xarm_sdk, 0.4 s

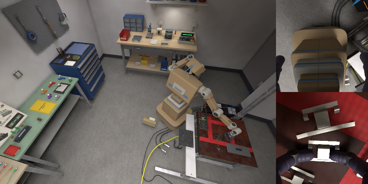R 28 -790 -2, -1 0 -100, -54 -84 1, 23, tips 0 -21 130, 0 19 130. L 283 -26 252, -2 0 -100, 0 -100 0, 126, tips 0 75 146, 0 -74 147. Base. Camera -1148 -536 1673, 36 51 -78, 79 -61 -4
right.set_servo_cartesian([28.2, -790.4, -1.7, 179.7, 0.2, -32.6])
right.set_gripper_position(158)
right.move_thumb(0.0, -20.7, 129.9)
right.move_index(0.0, 19.4, 130.4)
left.set_servo_cartesian([283.3, -26.3, 251.7, -179.9, 1.2, 0.0])
left.set_gripper_position(850)
left.move_thumb(0.0, 74.6, 146.0)
left.move_index(0.0, -74.0, 146.6)
base.move(0.0, 0.0, 0.0)

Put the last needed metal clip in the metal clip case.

right.set_servo_cartesian([28.7, -790.4, -3.0, 179.7, 0.2, -32.6])
right.set_gripper_position(85)
right.move_thumb(0.0, -14.6, 129.8)
right.move_index(0.0, 14.4, 130.4)
left.set_servo_cartesian([283.3, -26.3, 251.6, -179.9, 1.2, 0.0])
base.move(0.0, -0.1, 0.0)
